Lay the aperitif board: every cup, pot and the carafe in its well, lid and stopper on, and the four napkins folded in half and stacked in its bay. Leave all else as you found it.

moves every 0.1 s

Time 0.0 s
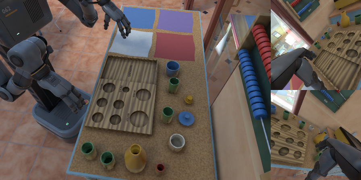C555 R437657350499600500587500450096t517487622i529606624m506607625r482607621e361677375 L477651448501600500413501550096t517513622i529394623m506393625r482393621e431674509

hold
R500497500 L500497500
R500490500e501491500 L500490500e501491500
R500482500e500482500 L500482500e500482500
R500477500e500478500 L499477500e500478500
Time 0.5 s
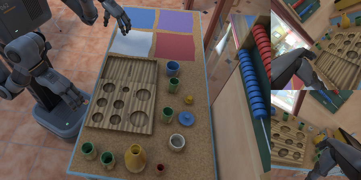C555 R437652349500600500587500450096t517487622i529606624m506607625r482607621e362673375 L478646448501600500413501550096t517513622i529394623m506393625r482393621e431670508

R499477501e501478500 L499478500e501479499
R499481500e499480500 L500481500e499480501
R500489500e496485501 L501488500e497485503
L500496500
hold
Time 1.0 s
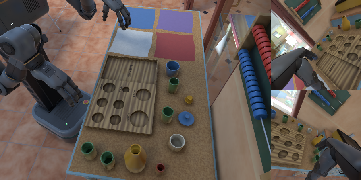C555 R437645350499600500587501450096t517487622i529606623m506607625r482607621e361664375 L477638448501600500413501550096t517513622i529394623m506393625r482393621e431661509

hold
hold
hold
R500499500 B503500500
B512500500
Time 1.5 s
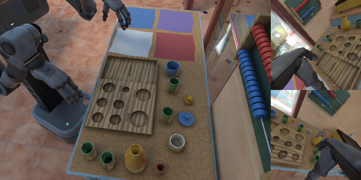C555 R437644349500600500587500450096t517487622i529606623m506607625r482607621e361664375 L478638448501600499413501550096t517513622i529394623m506393625r482393621e431661509

B525500500
B537500500
B548500500
B556500500
B560500500
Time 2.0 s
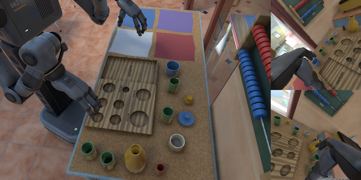C555 R456644339500600500587500450096t517487622i529606623m506607625r482607621e380664364 L496638437501600500413501550096t517513622i529394623m506393625r482393621e450661498

B560500500
B558500500
B551500500
B541500501
B530500501
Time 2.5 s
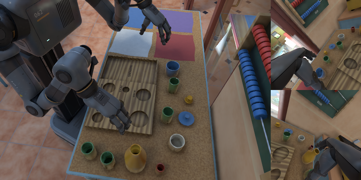C555 R483645323499600500587501451096t517487622i529606623m506607625r482607621e405664350 L524639422500600500413500549096t517513622i529394623m506393625r482393621e475661484

B516500500
hold
hold
hold
hold
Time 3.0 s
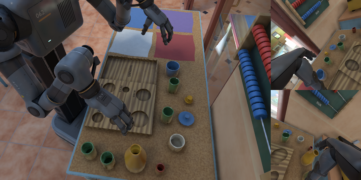C555 R484644323500600500587500451096t517487622i529606623m506607625r482607621e409664348 L525638421501600499413501550096t517513622i529394623m506393625r482393621e478661482

hold
hold
hold
hold
hold
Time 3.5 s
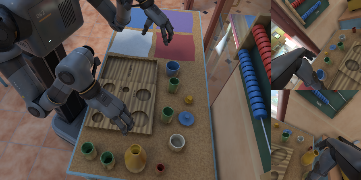C555 R484644323500600500587500450096t517487622i529606623m506607625r482607621e409664348 L525638421501600500413501550096t517513622i529394623m506393625r482393621e478661482

Rr501492501
Rr503463497
Rr505438472
Rr504448451
Rr501475456
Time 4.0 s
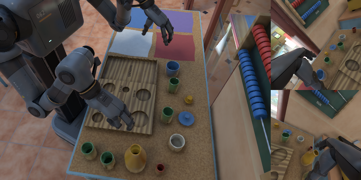C555 R485644323499600500587501450096t517487622i529606623m506607625r487544593e409664348 L525638421501600500413501550096t517513622i529394623m506393625r482393621e478661482

Rr500495477
hold
Rr500500495
hold
Lr501508501
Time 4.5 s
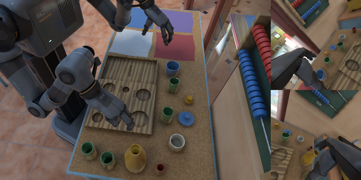C555 R485644323499600500587501451096t517487622i529606623m506607625r487540568e409664348 L525638421501600500413501550096t517513622i529394623m506393625r482393621e478661482

Lr503537497
Lr505562472
Lr504553453
Lr501525453
hold
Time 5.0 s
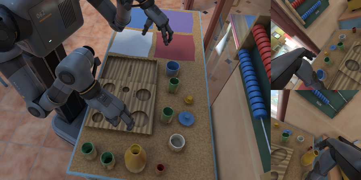C555 R485644323499600500587501451096t517487622i529606623m506607625r487540567e409664348 L525638421501600500413501550096t517513622i529394623m506393625r487460572e478661482

hold
Lr500500497
R502500500t500505501i500496501m500495500 L501501500t500499500
R504501500e499498494 L502502501t500494502i500503501m500503501r500500498
R509502500500499500500t500507502i500495501m500495500e498496488 L504503502500501500500t500497501i500502501m500502500r500500499
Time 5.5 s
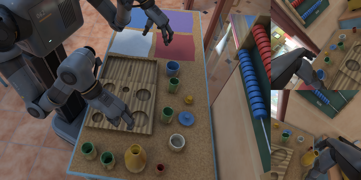C555 R486645323499600500587501451095t517491623i529602625m506602625r487540567e409664347 L526639421501600500413501550096t517510623i529396624m506395625r487460566e478662482

R515503500500498500500t500505501i500495500m500495500e501495488 L507505502t500494502
R521504500500498500500t500504501i500497500m500498500r500500499 L510508503500501500500t500501500i500501501m500502500r500500501
R527505500500497500500t500499500m500498500 L514510504500502500500t500501500m500502500
R532505501500496499500t500499500i500499500m500498500 L517512505500502500500
R537506501500496499500t500506501i500495501m500495500r500501498 L519514506500503500500
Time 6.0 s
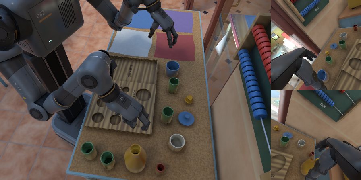C555 R500647323499600500590501456086t517495624i528597625m506598625r487540566e414661343 L533644423500600500415500553095t517509623i529397624m506397625r487460567e476662485

R540507500500496499500t500501499i500501500m500499500r500500501 L521516507500503500500
R542508500500496499500i500502500m500501500r500500501 L523519507500503500500
R543508500499495499500t500497499 L525520507500503500500
R542508501499495499500 L525521507500503500500
R541511501500496499500 L523524507500503500500
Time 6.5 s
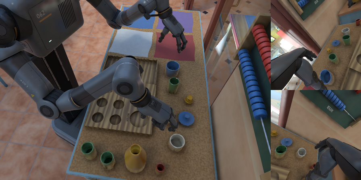C555 R523652322499600500593501463086t517495623i528598625m506598625r487540567e426653341 L546655427500600500418499558096t517509623i529397624m506397625r487460567e475662488

R539516500500496499500 L520526506500503499500
R536522500499496499500e513486494 L516527506500503499500
R532528499499496499500e508487491 L512528504
R526532498500497499500e506493497 L509528503500501500500
R520536499500497499500 L506527502
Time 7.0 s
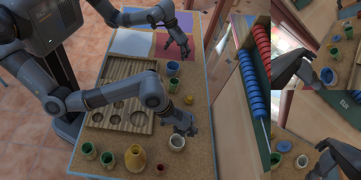C555 R541666322499600500595501470086t517495623i528598625m506598625r487540567e434646340 L554670429500600501421499561096t517509623i529397624m506397625r487460567e471663491

R515536499 L503524501
R510535500500499499500 L501522501
R506531500500499499500e497500497 L500519500
R503528499e496499494 L500516500
R502523498500499499500e498501498 L500513500
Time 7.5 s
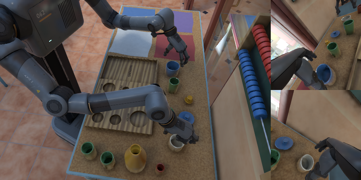C555 R545683322499600500596500472086t517495623i528598625m506598625r487540567e434646340 L554681429500600500421499561096t517509623i529397624m506397625r487460567e467664492

R502518499 L500511500
R502513500 L500508500
R502508501 L499505500
R500505500 L499503500
R500501500
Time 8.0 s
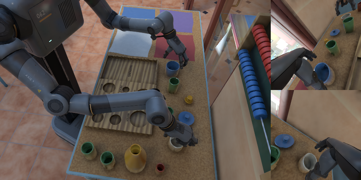C555 R546688322500600500596500472086t517495623i528598625m506598625r487540567e434646341 L555684429500600500421500561096t517509623i529397624m506397625r487460567e466665492

hold
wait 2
R500502500
R500505500
R500509500
R500513500
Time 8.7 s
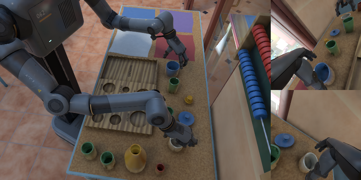C555 R546690322500600500596500472086t517495623i528598625m506598625r487540567e435647341 L554684429500600500421500561096t517509623i529397624m506397625r487460567e466665492

R500516500
R500517500e500499498
R500514500e500498496
R499510499e500498496
R500507500500499500500e500499498
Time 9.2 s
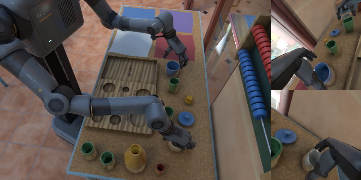C555 R546698322500600500596500472086t517495623i528598625m506598625r487540567e434646341 L555684429500600500421500561096t517509623i529397624m506397625r487460567e466665492

R500504500
R500502500
hold
hold
hold
Rt500506500i500496500m500495500
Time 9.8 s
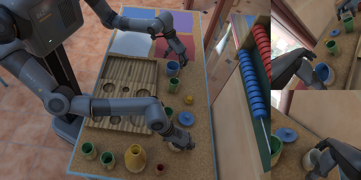C555 R546699321500600500596500473086t517496623i528598625m506598625r487540567e435646341 L554684429500600500421500561096t517509623i529397624m506397625r487460567e466665492

hold
Rt500505500i500496500m500495500
Rt500505500i500496500m500495500
Rt500505500i500496500m500495500
Rt500505500i500496500m500495500
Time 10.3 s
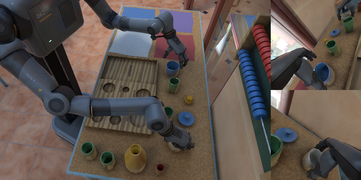C555 R546699321500600500596500473068t517505624i528591625m506589625r487540567e435646341 L554684429500600500421500561096t517509623i529397624m506397625r487460567e466665492

Rt500505500i500496500m500495500
Rt500505500i500496500m500495500
Rt500505500i500496500m500495500
Rt500504500i500496500m500495500
Rt500499500i500496500m500501500
Rt500501500i500501500m500499500
Rt500508500i500498500m500496499r500500499
Rt500516499i500494500m500492499r500500497
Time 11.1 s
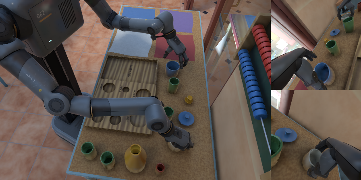C555 R546699321500600500596500473059t517509624i527585625m506583625r487540566e435646341 L554684429500600500421500561096t517509623i529397624m506397625r487460567e466665492

Rt501520498i499491499m500491498
Rt501518498r500500497
Rt501519497i499490499m500489498r500500497
Rt501519498r500500497
Rr500500497
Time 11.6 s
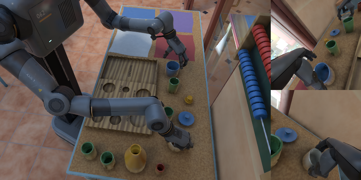C555 R546700321500600500596500473056t517511623i527584625m506583624r487540561e435646341 L554684429500600500421500561096t517509623i529397624m506397625r487460567e466665492

Rr500500497
hold
Rt502519498i499491500r500501498e499497495
Re498491486
Re498487479
